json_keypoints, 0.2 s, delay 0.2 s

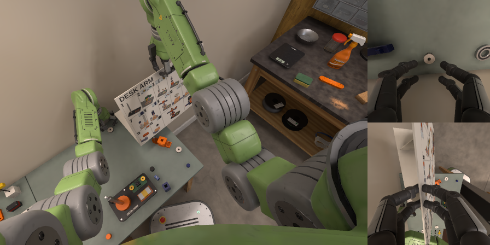R 582 -40 385, 0 1 -100, -85 -53 0, 0, tips 19 -19 143, 18 -7 140, -18 -6 140, -18 -18 143. L 610 294 58, 13 4 -99, -38 93 -1, 45, tips 18 30 146, 18 -30 147, -18 -30 147, -18 30 147. Base. Camera 101 -11 862, 48 -9 -87, -19 -98 0
{"right": {"points": [582.5, -41.2, 504.9, 590.9, -34.8, 384.9, 574.0, -45.5, 384.9], "thumb": [18.9, -19.2, 143.2], "index": [18.4, -6.7, 139.6], "middle": [-18.4, -5.7, 139.6], "ring": [-18.4, -18.0, 143.4]}, "left": {"points": [594.3, 289.1, 177.4, 597.4, 324.1, 58.1, 621.8, 264.0, 58.8], "thumb": [18.0, 30.4, 146.3], "index": [18.4, -30.5, 146.7], "middle": [-18.4, -29.8, 146.6], "ring": [-18.4, 29.8, 146.7]}, "base": [0.0, 0.0, 0.000]}

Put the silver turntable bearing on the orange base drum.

{"right": {"points": [581.3, -41.3, 506.3, 589.8, -34.8, 386.4, 572.9, -45.5, 386.3], "thumb": [19.1, 0.8, 133.2], "index": [17.4, -29.6, 121.4], "middle": [-19.4, -31.6, 116.7], "ring": [-19.4, 16.1, 123.5]}, "left": {"points": [601.0, 289.1, 176.7, 603.5, 326.1, 58.0, 629.5, 266.3, 57.9], "thumb": [18.0, 30.5, 146.3], "index": [18.4, -30.6, 146.7], "middle": [-18.4, -30.1, 146.6], "ring": [-18.4, 30.2, 146.7]}, "base": [0.1, 0.0, 0.000]}
